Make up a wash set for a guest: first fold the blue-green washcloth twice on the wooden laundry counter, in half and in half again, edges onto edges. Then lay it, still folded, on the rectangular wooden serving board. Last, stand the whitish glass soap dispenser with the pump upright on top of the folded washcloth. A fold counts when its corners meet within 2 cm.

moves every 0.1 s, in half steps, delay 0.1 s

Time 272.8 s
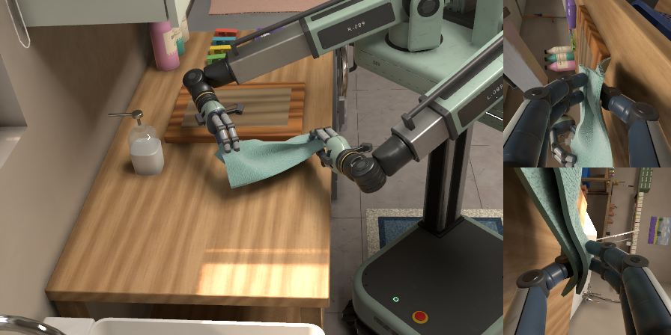C538 R469736563537528411517404477002t500487646i512506648m488506647e472712619 L522740571462528588506596472007t500516647i512493647m488490647e567714527

R507550492524502502500 L510536478480500486500
R507546492523502503500 L510532478483500487500
R507542492520502502500 L510530478484500488500
R508536493515502503500 L512528477485500490500
R508532493513502502500 L513526479486500492500
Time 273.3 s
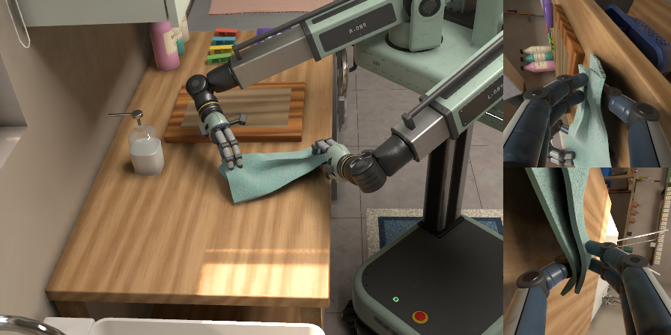C538 R470746561534542416518409462002t500487647i512505647m488506647e474713615 L524748566465542583515591460007t500516647i512494647m488490647e567713526

R509530495513502502500 L513524479489500493500
R510528497513502502500 L512520477490500494500
R508522498 L511516480493500495500
hold
hold
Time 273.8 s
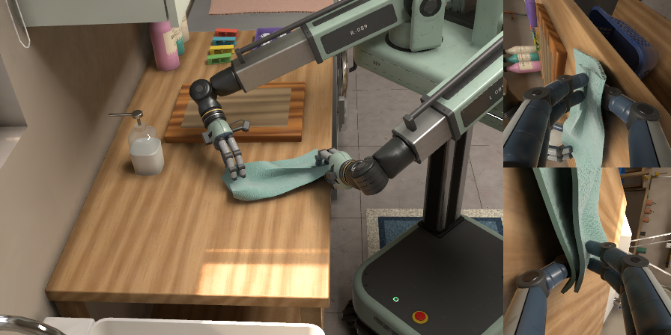C538 R471752560533549419519413455002t500486647i512506647m488506647e476714613 L526752562467550580519587454007t500516647i512494647m488490647e568713524

hold
hold
R503488501488498500500
R503474501477496497500
R504464502468496496500
R504462502466496496500
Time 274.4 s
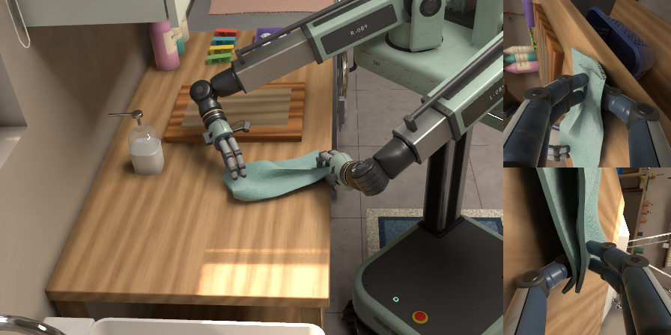C538 R471750560534543416518410461002t500487647i512506648m488506647e475716615 L526752561467550580519586453007t500516647i512494647m488490647e568713524

R504462502464496497500
R503464501465496499500
R504464495466496501500
R507464492464496502500
R511466482465498504500
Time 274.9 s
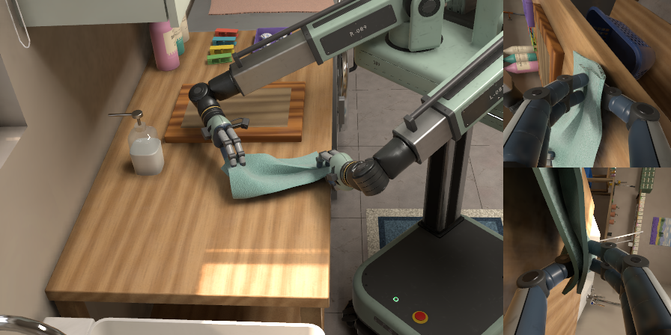C538 R471741560537520409518403485002t500487646i512506648m488506647e474720618 L526752561467550580519586453007t500516647i512494647m488490647e568712524

R513470479470498503500
R512480477478498501500
R510492478487500501500
R507508480494500497500
R505520481500500496500
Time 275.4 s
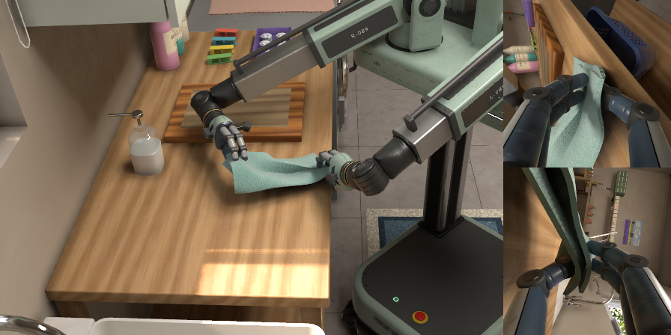C538 R473737555538505408519402503002t500487646i512506648m488506647e475724615 L526752561467550580519586453007t500516647i512494647m488491646e568712524

R504528486503500494500
R502530492507500492500
R499532503511502491500
R499532510517502493500
R496532516520502495500
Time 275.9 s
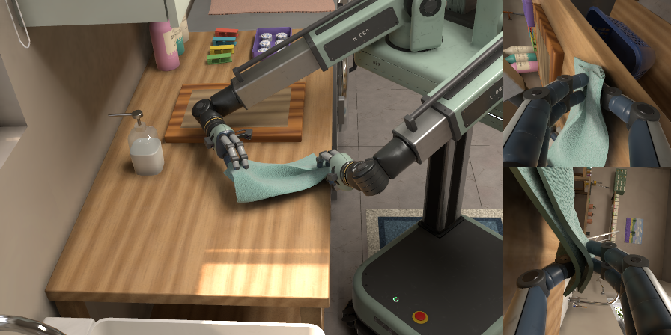C538 R473742554538506408514401499002t500487646i512506648m488506647e474728614 L526752561467550580519586453007t500516647i512494647m488491646e568712524

R495530519524502498500
R494528522528502500500
R497526523530502504500
R496524525532502504500
R496522525536502507500
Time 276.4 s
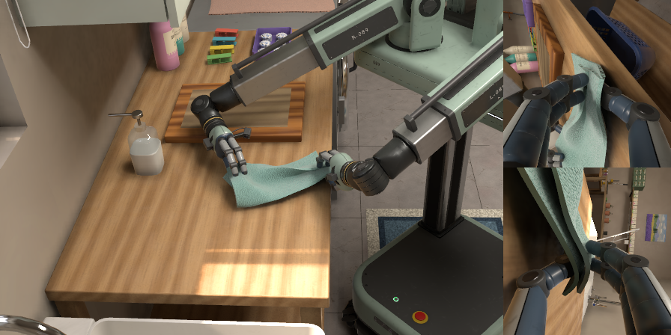C538 R472749558537523410513403480002t500487646i512506648m488506647e474724617 L526752561467550580519586453007t500516647i512494647m488491646e568712524

R498520529540502509500
R500518528541502511500
R500510521530500508500
R500506512516500504500
R500502504
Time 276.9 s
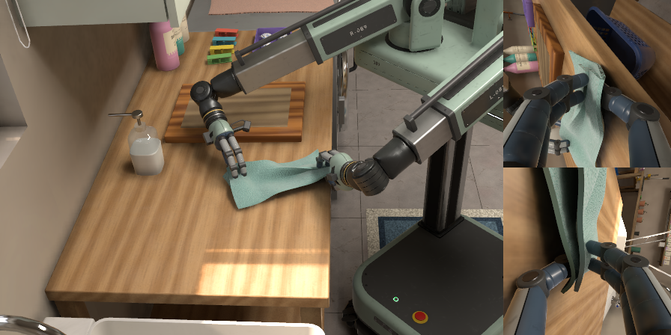C538 R471753564534547418518412457002t500487647i512506648m488506647e476716617 L526752561467550580519586453007t500516647i512494647m488490647e568712524

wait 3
R502502499
R503502498t500507496i500497497m500498498
R503502498501500502500t500497498i500508498m500509499
R503500498t500490499i500515499m500516500
R502498499t500489500i500516500m500517501
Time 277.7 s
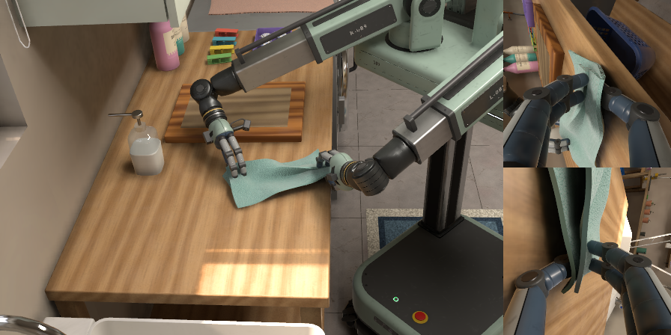C538 R471753564533548419518412456007t500486645i512510646m488510646e476715617 L526752561467550580519586453007t500516647i512494647m488490647e568712524

R501498502t500489500
R500498504t500491500i500505500m500505500
R499498510i500501500m500501500
R495498519t500495500
R491498528
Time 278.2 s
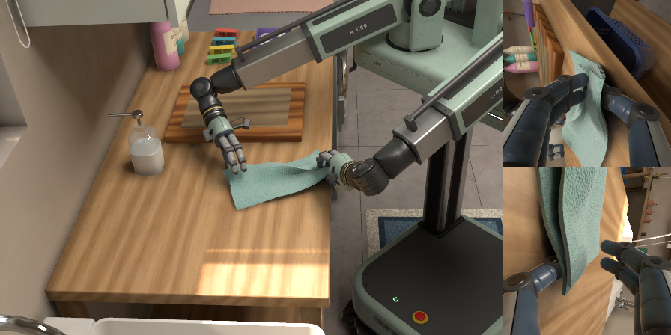C538 R471752564533549419519413455032t500474645i512523647m488523647e476714617 L526752561467550580519586453007t500516647i512494647m488491647e568713524

R490496538
R491494544t500499500
R493488548497500499500t500501500
R498484549t500504500
R515476551495498499500
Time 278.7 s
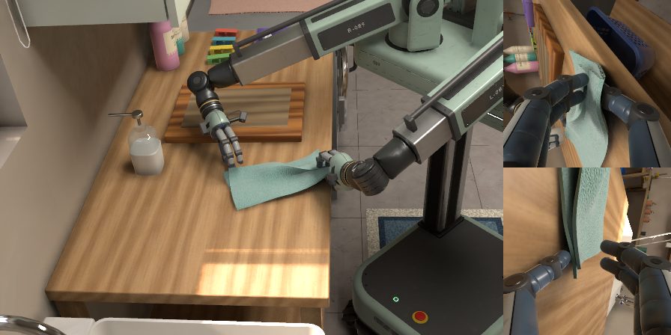C538 R468751573533548419518412456034t500472645i512523647m488523647e474713625 L526752561467550580519586453007t500516647i512494647m488491647e568712524

R536472551495496499500
R564470539494494497500
R586470529494494497500
R599472520494492497500
R604474517495492499500
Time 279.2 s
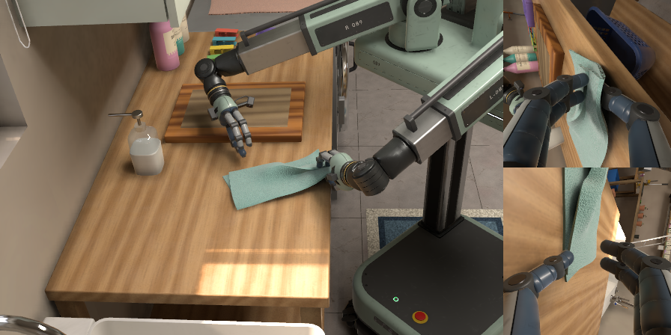C538 R479745582536544418518410460031t500476645i512523647m488523647e484710632 L526752561467550580519586453007t500516647i512494647m488491647e568712524

R605480511496492498500
R608486508496490498500
R609496502496490498500
R606504497496490498500
R597508493496490498500
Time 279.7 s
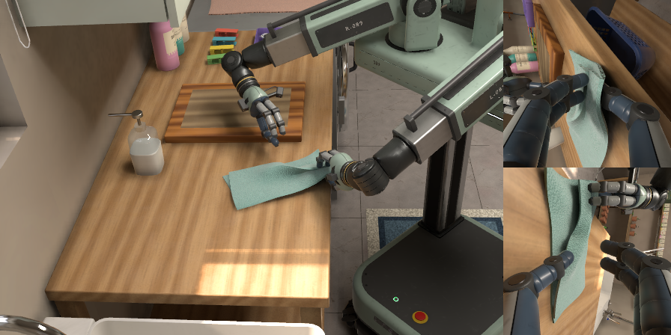C538 R501741584542541419519409464031t500476645i512523647m488523647e503708633 L526752561467550580519586453007t500516647i512494647m488491647e568713524

R583510492497492499500
R563510494497494499500
R546506497500494500500
R529504498500496500500
hold
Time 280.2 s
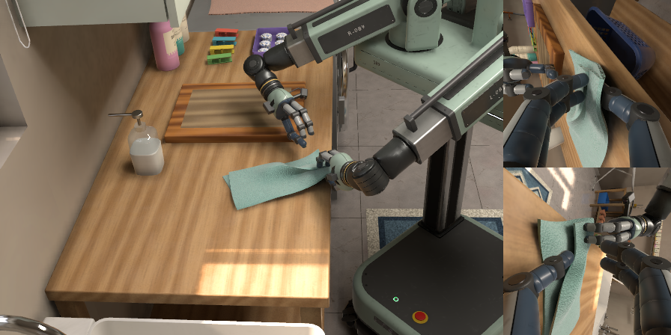C538 R515743582546539420520408466031t500476645i512523647m488523647e512709632 L526752561467550580519586453007t500516647i512494647m488491647e568712524

hold
hold
hold
R500498500499500498500 L500494500506500503500
R500496500498500497500 L498484501513498506500
R500494500496500498500 L497478499518498508500
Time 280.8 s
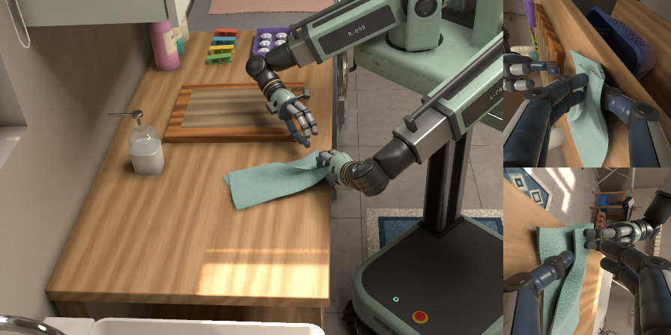C538 R516743582547539420519408467031t500476645i512523647m488523647e512709632 L525751561466547581518588456007t500516647i512494647m488490647e568713523

R499494498496500498500 L497478499521500509500
R499494498 L497480499521500509500
R497494499496500498500 L497480499524500509500
R497494499 L497482499526500508500
R498494501496500498500 L497482499527500510500
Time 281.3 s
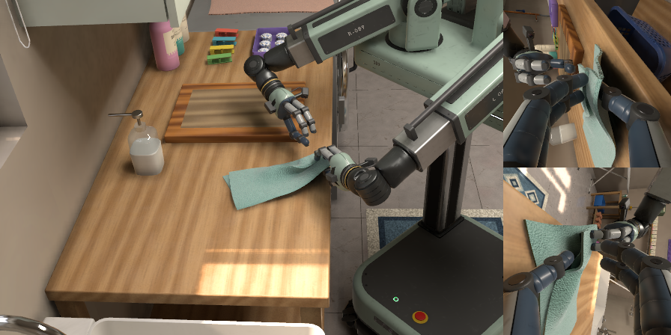C538 R515741582547536419518407469031t500476645i512523647m488523647e511710632 L524746562464530588512595473007t500516647i512493647m488490647e568717520

R499492498 L495484499528500509500
R499492498496500498500 L495486499530500508500
R499492498495500499500 L495488499532500507500
R500494500 L497490499531498505500
L499492498523498503500
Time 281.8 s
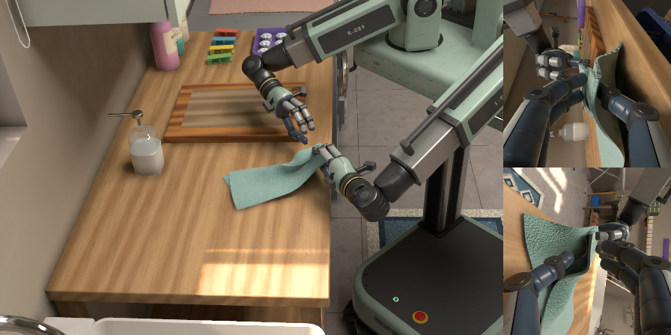C538 R514739582548533419516406472031t500476645i512523647m488523647e510710632 L523742562462510592507599492007t500515647i512492648m488489647e566725517

hold
R502500499
hold
L502502499
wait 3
R493500488502504492500
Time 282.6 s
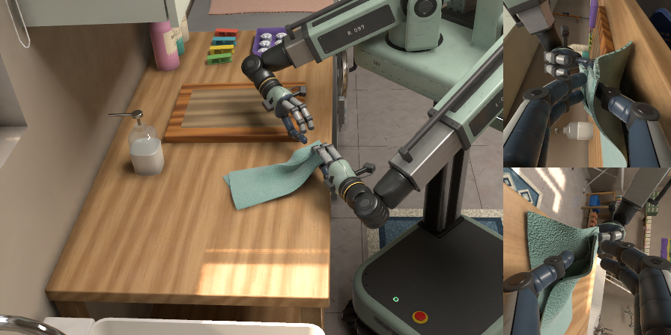C538 R514739582548532418516405472031t500476645i512523647m488523647e510710632 L522742561462505592507600497007t500515646i512492648m488489648e566727517

R483500475506508483500
R477500465508512477500
R478500462509512476500
R484500463509512479500
R489500465508510482500
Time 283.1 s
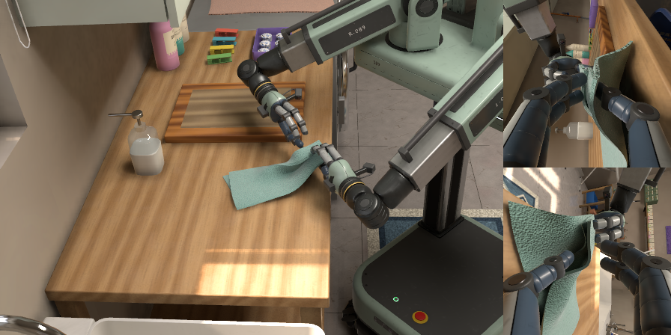C538 R510739576547530417501406466031t500476645i512523647m488523647e506711628 L522742561462505592507600497007t500515646i512492648m488489648e566727517

R495502466509510483500
R498502469507508484500
R501502469508508486500
R504502470506508487500
R506500471506508487500
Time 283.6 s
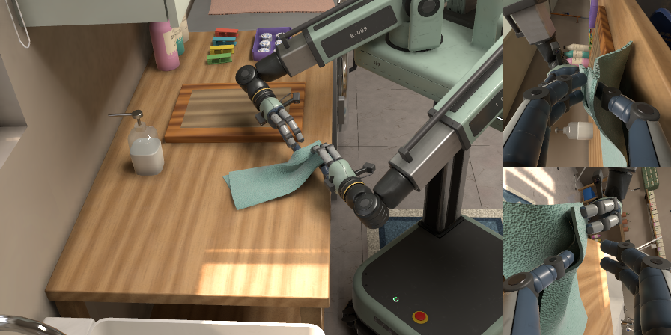C538 R509739569545530416488409461031t500476645i512523647m488523647e506711623 L522742561462505592507600497007t500515646i512492648m488489648e566727517

R507500473506506490500
R507500480
hold
hold
hold
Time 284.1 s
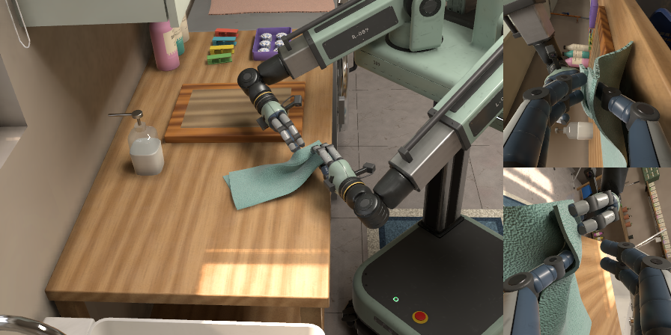C538 R509739565544530415483410459031t500476645i512523647m488523647e507711621 L522742561462505592507600497007t500515646i512492648m488489647e566727517

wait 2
R503502498496500498500t500504500i500495500m500495500
R504504495495500496500
R504504495495500496500t500505500i500495500m500494500
R506506494t500505500i500495500m500494500
Rt500504500i500495500m500494500
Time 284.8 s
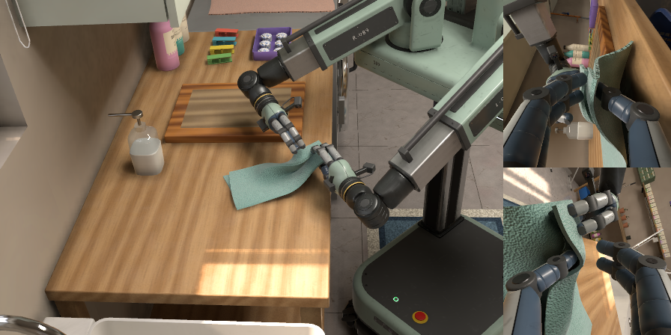C538 R510739565545527415481410462019t500481645i512518647m488517647e507713620 L522742561462505592507600497007t500515646i512492648m488489647e566727517

R505506497t500505500i500495500m500494500
R506506499t500505500i500495500m500494500
R505508501t500505500i500495500m500494500
Rt500505500i500495500m500494500
R504506502t500505500i500494500m500494500
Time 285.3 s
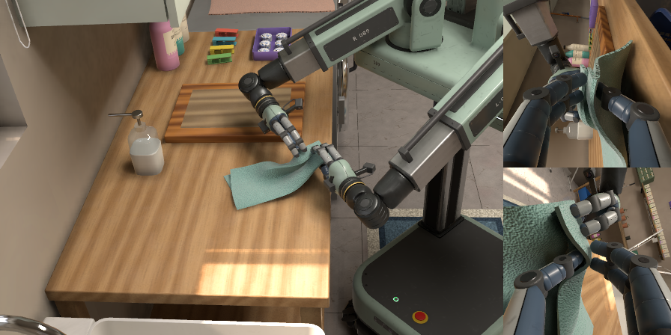C538 R510741564545527415481410462005t500488646i512510647m488509647e507714620 L522742561462505592507600497007t500515646i512492648m488489647e566727517

R504506502t500505500i500494500m500493499
R504506502t500506500i500494500m500492499
Rt500502499i500494499
R504504500t500506497i500496498m500494497
Rt500513494i500490495m500488494
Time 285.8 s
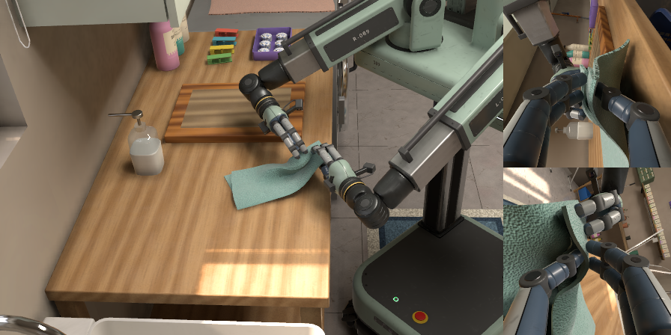C538 R510741565545527415481410462001t500488647i512506648m488505648e507715621 L522742561462505592507600497007t500515646i512492648m488489647e566727517

Rt500520491i500486493m500485492 L503500501
Rt500522490i500484493m500483492
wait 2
Lt500489496i500509496m500507497
Lt500490497i500508497
Lt500491497m500506498
Lt500492497i500507497m500505498
hold
Lt500493497
Lm500504498
Lt500493498
R503500501499500503500 Li500506498
R501500506498500504500
R500500512499500505500
R499502514499500505500i500484492
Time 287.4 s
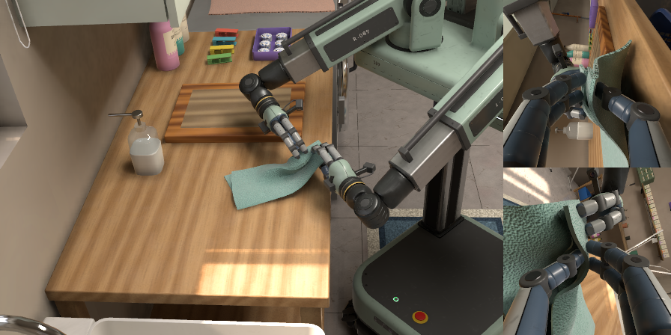C538 R510741566545526414482409463000t500489647i512506648m488506648e507715621 L522742562462505592507600497008t500515647i512491648m488489647e566727517

R499502514499500505500
R497502515498500504500
R497500515498498504500 Lm500504499
R497500515498498504500
R499500514499498505500
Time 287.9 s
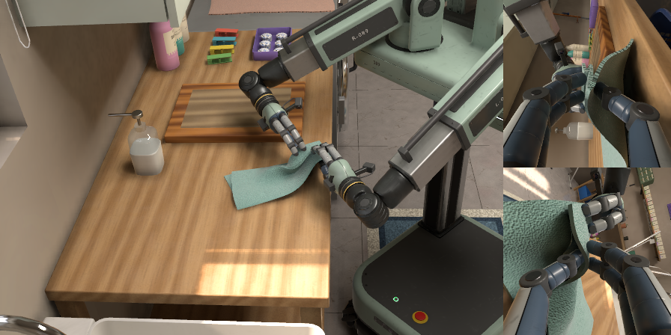C538 R509741569544526414485408464000t500489647i512506648m488505648e507715624 L522742562462505592507600497007t500515647i512492648m488490647e566727517

R499502514499498505500
R497502515499498505500
R496502514498498504500
hold
R500500504
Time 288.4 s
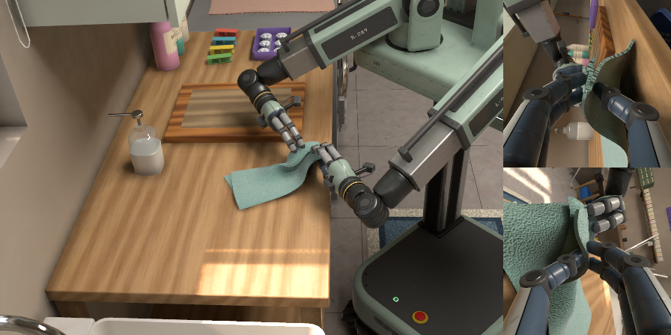C538 R508742571544526414488407465000t500489647i512506648m488505648e506715626 L522742562462505592507600497007t500515647i512492648m488489648e566727517

Lt500494498
R503500501501500502500
hold
hold
hold
Lt500491497i500508497m500506498
